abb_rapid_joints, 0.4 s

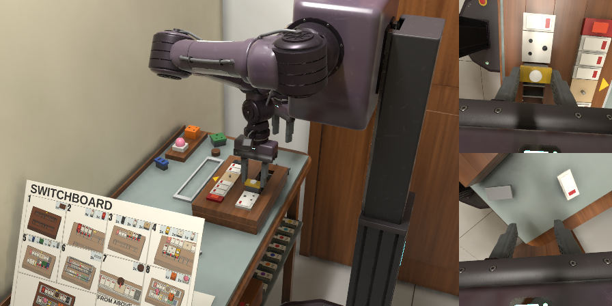R joints 77 75 -120 130 -57 -29 79, 255 -272 115, 0 0 -100, 86 -52 0, 53. L joints 84 -6 -122 107 -69 -11 -67, 248 -12 109, -1 13 -99, 100 0 -1, 44. Torso joints 847. Base. Camera -171 1081 935, 35 -77 -53, -91 -40 -1
T_ROB_R: MoveAbsJ [77.2,74.6,-120.1,130.2,-57.1,-28.7,79.1], vmax, fine, tool0;
T_ROB_R: g_MoveTo 52.7;
T_ROB_L: MoveAbsJ [83.7,-6.0,-121.6,106.6,-68.7,-11.4,-67.5], vmax, fine, tool0;
T_ROB_L: g_MoveTo 43.7;
Set_torso [847.2];
Set_base [0.0,0.0,0.0];

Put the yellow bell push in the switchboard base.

T_ROB_L: MoveAbsJ [83.2,-6.1,-122.3,106.0,-68.2,-11.8,-67.9], vmax, fine, tool0;
T_ROB_L: g_MoveTo 33.7;
